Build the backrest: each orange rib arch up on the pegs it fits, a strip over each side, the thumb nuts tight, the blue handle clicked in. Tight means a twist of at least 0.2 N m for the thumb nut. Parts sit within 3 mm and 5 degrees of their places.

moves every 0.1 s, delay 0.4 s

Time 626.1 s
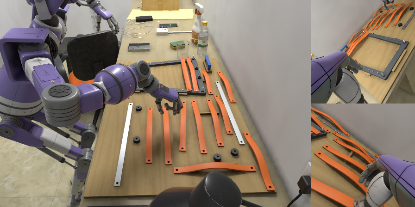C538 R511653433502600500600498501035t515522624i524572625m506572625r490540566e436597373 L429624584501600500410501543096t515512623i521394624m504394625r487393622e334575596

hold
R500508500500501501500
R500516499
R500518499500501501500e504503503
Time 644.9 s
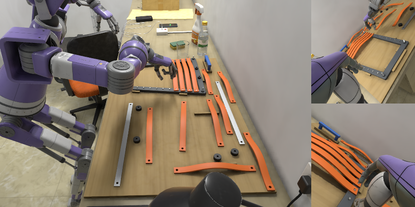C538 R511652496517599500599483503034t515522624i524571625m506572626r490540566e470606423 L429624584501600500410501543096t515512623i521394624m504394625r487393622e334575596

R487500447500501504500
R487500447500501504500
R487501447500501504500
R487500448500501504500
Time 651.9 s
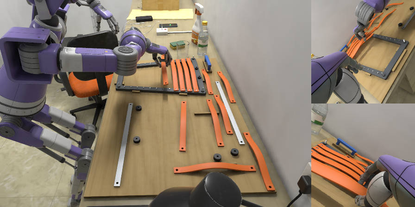C538 R510652532523597499597477501019t515528624i524562625m507563625r490535563e471606453 L429624584500600500410500543096t515512623i521394624m504394625r487393622e334575596

hold
hold
R501502497501500500500
R502502496
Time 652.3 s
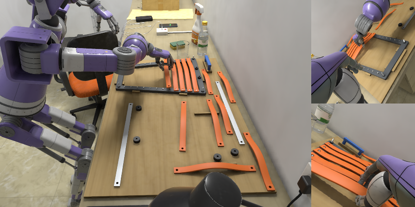C538 R514661536524597500597476502019t515528624i524562625m507563625r490535563e468610461 L429624584500600500410500543096t515512623i521394624m504394625r487393622e334575596

R502502497501500500500
R501502499
R500503500
R500503500
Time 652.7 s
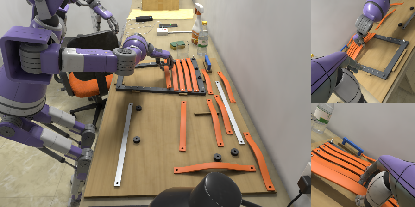C538 R514661536525597501597475501019t515528624i524562625m507563625r490535563e468611461 L429624584500600500410500543096t515512623i521394624m504394625r487393622e334575596

R500503500
R500504500
R500503500
hold
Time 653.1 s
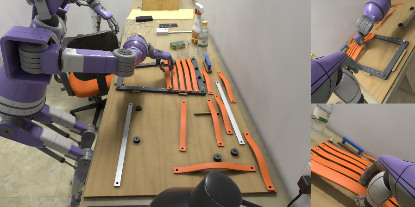C538 R514662536525597501597475501019t515528624i524562625m507563625r490535563e468611460 L429624584500600500410500543096t515512623i521394624m504394625r487393622e334575596

hold
Rt501506499i499497499m500497499r500499501
Rt499500500i500499500m500499500r500500501
Rt500499500i500501500m500501500r500501500
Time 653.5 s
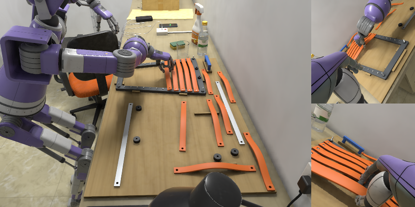C538 R514663536525597501597475501019t515528624i524562625m507563625r490535563e468612460 L429624584500600500410500543096t515512623i521394624m504394625r487393622e334575596

Rt500499500i500502500m500502500r500501499
R500498500t500498500i500503500m500503500
R500493499t500498500i500503500m500503500
R501478494500501500500t500495500i500507500m500507500r500501501
R503467486500501501500t500497500r500503502e508481486
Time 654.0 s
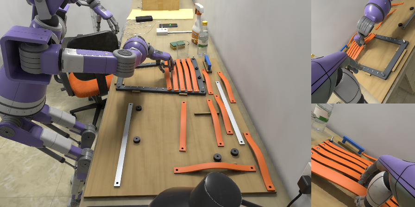C538 R514663536525597501597475501022t515526624i524563625m507563625r490535564e468612460 L429624584500600500410500543096t515512623i521394624m504394625r487393622e334575596

R506473469500501502500r500503503e510483470
R508487453500502504500r500503502e509490455
R509498444500502505500e506497449
R510499442499502505500e503496448
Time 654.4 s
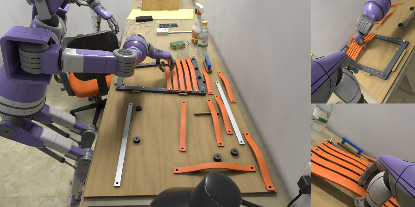C538 R514659535525597501597475501029t515524624i524568625m507568625r490536563e469610459 L429624584500600500410500543096t515512623i521394624m504394625r487393622e334575596

R510500444499502504500e499497449
R510500444500502504500e495497450
R509500444500502505500e492497451
R509500443500502505500e489496453
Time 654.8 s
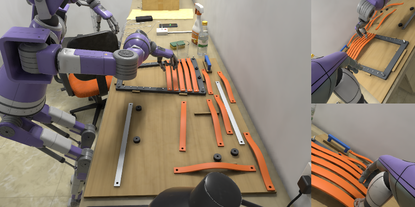C538 R516652521521598501598479499035t515522624i524572625m507572625r490540566e472606442 L429624584501600500410501543096t515512623i521394624m504394625r487393622e334574596

R510500442499502505500e486495453
R510500442500502504500e484494457
R509501444500502504500e482495459
R510500442500503505500e480495461
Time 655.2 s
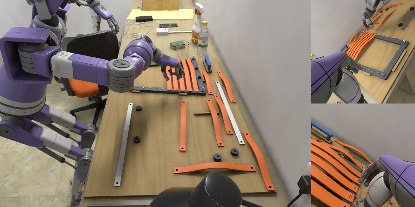C538 R520652495515599501599485496035t515522624i524572625m507572625r490540566e470604421 L429624584501600500410501543096t515512623i521394624m504394625r487393622e334575596

R510500442500502505500e479495464
R510500443500502504500e478495467
R509504444500502504500e479497472
R508508448500502504500e481498477
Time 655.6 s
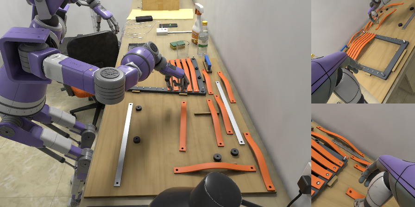C538 R523652471509600500599491493035t515522624i524572625m507572625r490540566e463602403 L429624584501600500410501543096t515512623i521394624m504394625r487393622e334575596

R505519467
R503526484500501501500
R500520496
R500508499
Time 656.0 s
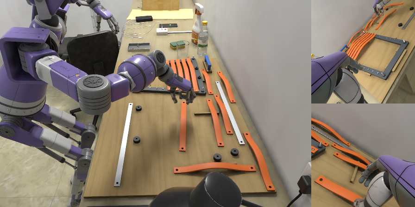C538 R527653447502600500599498490035t515522624i524572625m507572625r490540566e454601389 L429624584501600500410501543096t515512623i521394624m504394625r487393622e334574596

hold
hold
R500508501
R501515500499501500500
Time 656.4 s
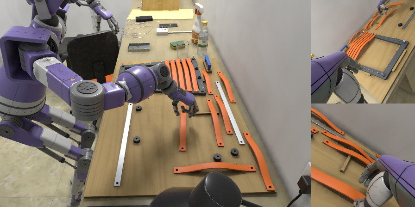C538 R528661438500600501599500489035t515522624i524572625m507572625r490540566e451603386 L429624584500600500410500543096t515512623i521394624m504394625r487393622e334574596

R501518499
R500514499
R500508500
hold
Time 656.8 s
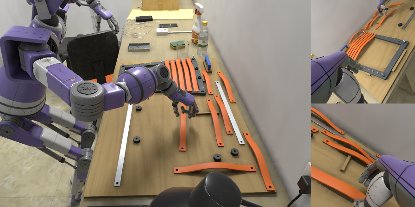C538 R528662438500600501599500489035t515522624i524572625m507572625r490540566e451603386 L429624584500600500410500543096t515512623i521394624m504394625r487393622e334574596

R500500500
hold
hold
hold
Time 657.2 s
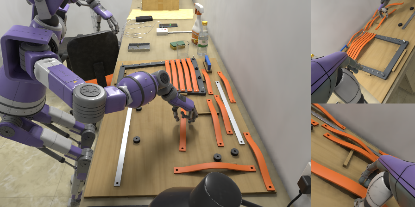C538 R528667438500600500599500488035t515522624i524572625m507572625r490540566e451606387 L429624584500600500410500543096t515512623i521394624m504394625r487393622e334574596

Rt500505500i500495500m500495500
hold
Rt500505500i500495500m500495500
Rt500504500i500495500m500495500
Rt500504500i500495500m500495500
Rt500504500i500495500m500495500
Rt500503499i500499499m500499499
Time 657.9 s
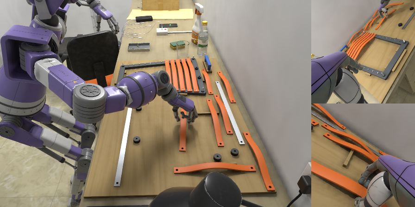C538 R528668438500600500599500488027t515526624i524568625m507568625r490540566e451606387 L429624584500600500410500543096t515512623i521394624m504394625r487393622e334574596

Rt501509498i499497499m499498499r500500498
Rt501514496i499495498m499496498r500500497
Rr500500497
Ri499494498m500494497r500498499
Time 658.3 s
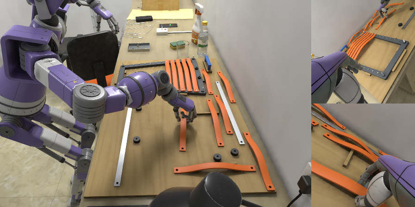C538 R528668438500600500599500488021t515528625i524564625m507564625r490540566e451606387 L429624584500600500410500543096t515512623i521394624m504394625r487393622e334574596

Rt501511497r500498499
Rm500494498r500498499
Rr500498500
hold
hold
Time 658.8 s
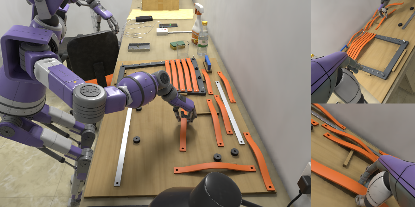C538 R528668438500600500599500488019t515530624i523564625m506564625r490539563e451606387 L429624584500600500410500543096t515512623i521394624m504394625r487393622e334574596

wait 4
R500496500
R500490500
R500474500
R499461503e501482497
R496459516500499499500
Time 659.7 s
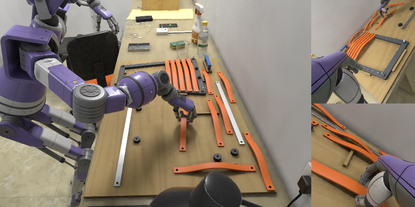C538 R528668438500600500599500488019t515529624i523564625m506564625r490537563e451606387 L429624584500600500410500543096t515512623i521394624m504394625r487393622e334574596

R491470532500499498500
R487483546500498497500
R485494553499498496500
R484500556499498496500e521503530
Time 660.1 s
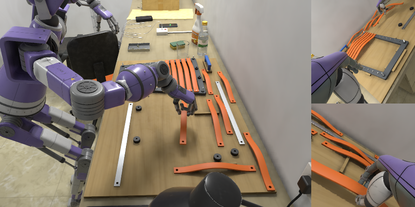C538 R528656439500600500599500488019t515529624i523564625m506564625r490537563e451602386 L429624584500600500410500543096t515512623i521394624m504394625r487393622e334575596

R484500557500498496500e521502533
R484500557500498496500e521503538
R484501555500498497500e519505540
R484501556500497497500e518504544
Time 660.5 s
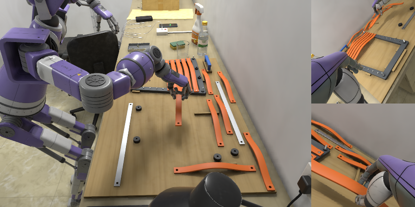C538 R523650457505600499599495491019t515529624i523564625m506564625r490537563e457601392 L429624584500600500410500543096t515512623i521394624m504394625r487393622e334575596

R484501555500497496500
R484500555500498496500
R484500555500498496500
R484500557500498496500e507503552
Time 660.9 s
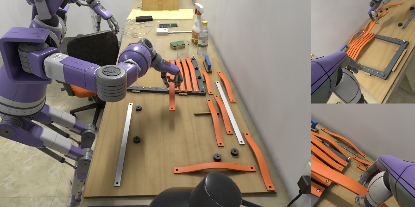C538 R517650481511599499599489493019t515529624i523564625m506564625r490537563e465602407 L429624584500600500410500543096t515512623i521394624m504394625r487393622e334574596

R484500556500498496500e504501553
R484499556500498495500e500501553
R484502555500497496500e496503552
R487507551500497496500e492506550
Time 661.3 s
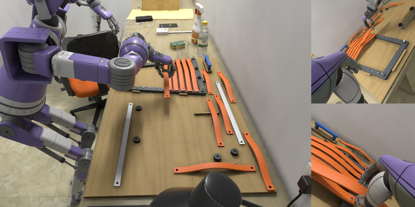C538 R512650501515599499599484496019t515529624i523564625m506564625r490537563e471605426 L429624584500600500410500543096t515512623i521394624m504394625r487393622e334574596

R491514545500498496500e490508544
R498523528e491512528
R505527512e494513511
R506520500
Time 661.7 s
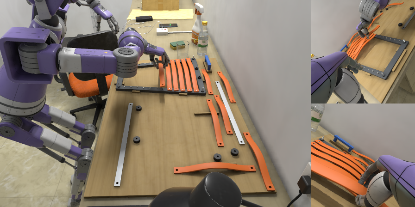C538 R505651527522598499598478500019t515529624i523564625m506564625r490537563e471605448 L429624584500600500410500543096t515512623i521394624m504394625r487393622e334574596

hold
R500501499
hold
hold
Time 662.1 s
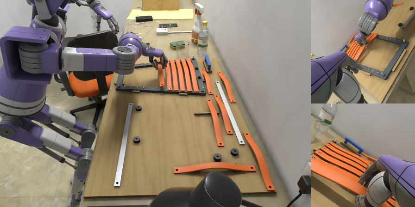C538 R505660537525597499597475501019t515529624i523564625m506564625r490537563e468609461 L429624584500600500410500543096t515512623i521394624m504394625r487393622e334574596

R501501499
R501503499500501500500e498507500
R501504499e497511500
R500504500e497511500
R500504500500500499500
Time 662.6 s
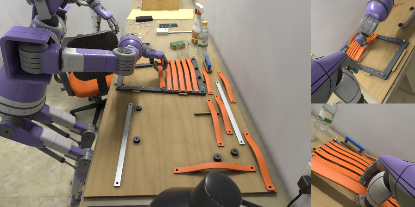C538 R505661536525597500597475501019t515529624i523564625m506564625r490537563e468611461 L429624584500600500410500543096t515512623i521394624m504394625r487393622e334574596

R500504500
hold
hold
hold
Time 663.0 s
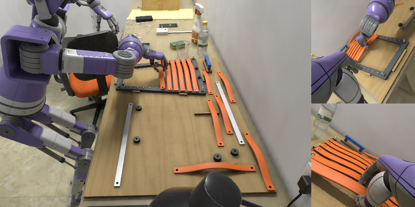C538 R506662536525597499597475500019t515529624i523564625m506564625r490537563e467614461 L429624584500600500410500543096t515512623i521394624m504394625r487393622e334574596

Rt500506499i500497499m500497499r500499500
Rt501500500i500499500m500499500r500500501
Rt500499500i500501500m500501500r500501500
Rt500499500i500502500m500502500r500501500
R500498500t500498500i500503500m500503500
R500493499t500497500i500503500m500503500
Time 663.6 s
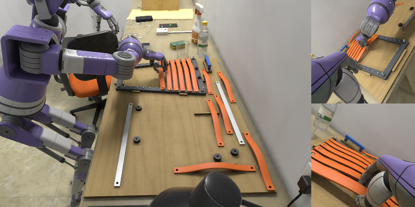C538 R506663536526597499597474500020t515529624i523564625m506564625r490536563e467615461 L429624584500600500410500543096t515512623i521394624m504394625r487393622e334574596

R503478495500500501500t500496500i500503500m500503500
R507467489m500503500
R517474474500500502500i500502500r500502502e510485474
R525487460500500503500e510490461
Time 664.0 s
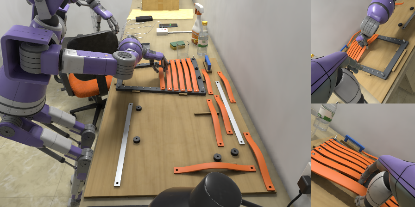C538 R506663536526597499597474500024t515527624i524566625m507566625r490537563e467615461 L429624584500600500410500543096t515512623i521394624m504394625r487393622e334574596

R531497452500501504500r500502502e508494455
R532499450500501504500e505495455
R531500451500500504500r500501501e502496457
R531500450500500504500e499496458
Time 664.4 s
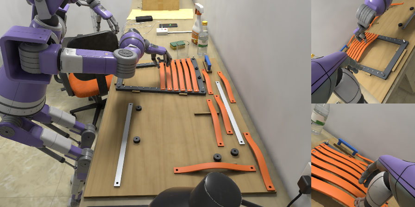C538 R508653531524597499597476501031t515524624i524569625m507570625r490538563e469610455 L429624584501600500410501543096t515512623i521394624m504394625r487393622e334574596

R531500450500500504500e497496461
R531500452500501504500e496495465
R531500452500501504500e495495468
R531500452500500504500e494496471
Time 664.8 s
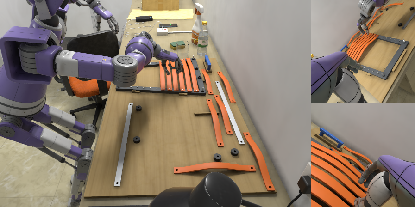C538 R522652508518598499598482500032t515523624i524570625m507570625r490540566e472608437 L429624584501600500410501543096t515512623i521394624m504394625r487393622e334575596

R531500451500500504500e494496475
R530501451500501503500e494495478
R531500451501501503500
R531500451501500504500
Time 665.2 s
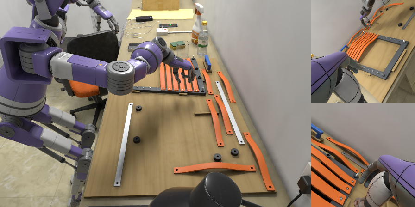C538 R534652488512599499599488499032t515523624i524570625m507570625r490540566e470606422 L429624584500600500410500543096t515512623i521394624m504394625r487393622e334575596

R531500450500500504500
R531501451500501503500
R530503453500501503500
R527509458500500503500
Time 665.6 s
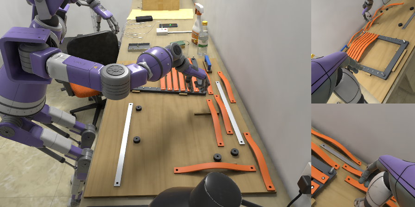C538 R547652468507600500600493499032t515523624i524570625m507570625r490540566e467604413 L429624584501600500410501543096t515512623i521394624m504394625r487393622e334575596

R518519471
R508526488
R502520497
hold
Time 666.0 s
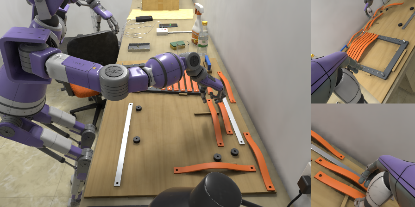C538 R558653448501600501600499498032t515523624i524570625m507570625r490540566e467604412 L429624584501600500410500543096t515512623i521394624m504394625r487393622e334575596

R500501500
hold
hold
hold
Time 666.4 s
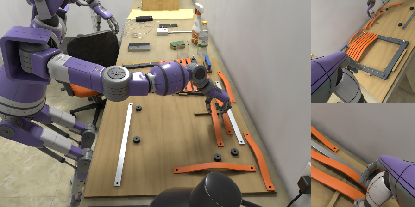C538 R562661442500600501600500498032t515523624i524570625m507570625r490540566e468607415 L429624584500600500410500543096t515512623i521394624m504394625r487393622e334575596

R500507500500501501500
R500514499e501502504
R500517499500501500500
R500513498
R500507499
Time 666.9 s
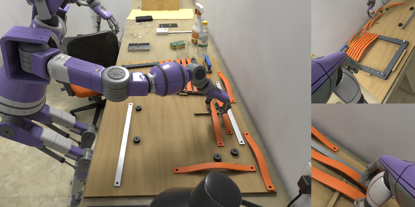C538 R562661442500600500600500498032t515523624i524570625m507570625r490540566e468607415 L429624584500600500410500543096t515512623i521394624m504394625r487393622e334575596

R500503500
hold
hold
R500500499t500503500i500498500m500497500
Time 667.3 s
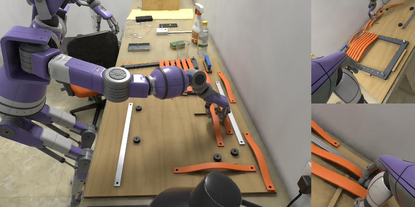C538 R562667442500600500600500497032t515523624i524570625m507570625r490540566e468609416 L429624584500600500410500543096t515512623i521394624m504394625r487393622e334575596

Rt500506500i500495500m500495500
Rm500495500
Rt500505500i500495500m500495500
Rt500505500i500495500m500495500
Rt500501500i500499500m500499500
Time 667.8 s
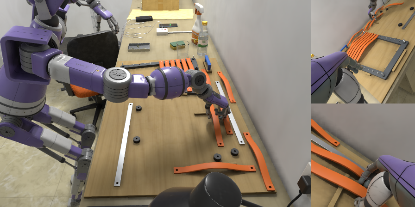C538 R562668442500600500600500497031t515524624i524570625m507570625r490540566e468609416 L429624584500600500410500543096t515512623i521394624m504394625r487393622e334575596

Rt501506498i500498499m500498498r500500499
Rt501511496i499496498m499495497r500500497
Rt502514496i499494498m499494497
Rr500500497
Rt501512497m500494498r500498499
